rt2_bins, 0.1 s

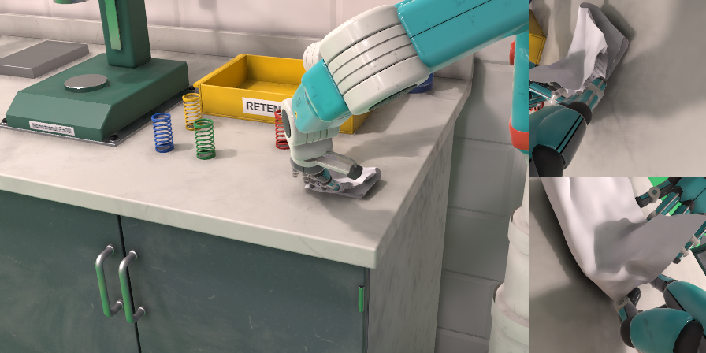R 351 -2 852, 0 -19 -98, 2 98 -19, 0, tips 20 55 58, 18 95 64, 3 27 42, -7 24 39, -14 25 36. L 318 141 856, 19 22 -96, -11 97 20, 18, tips 37 -69 49, 17 -95 64, -1 -99 69, -11 -97 63, -26 -82 55. Camera 6 912 1324, 39 -80 -45, -91 -42 -4

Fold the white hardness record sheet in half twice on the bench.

0 128 128 129 128 128 128 255 128 128 128 128 128 128 128 128 128 128 128 128 128 128 128 128 128 128 128 128 128 181 128 128 128 128 128 128 129 128 127 128 128 128 128 128 128
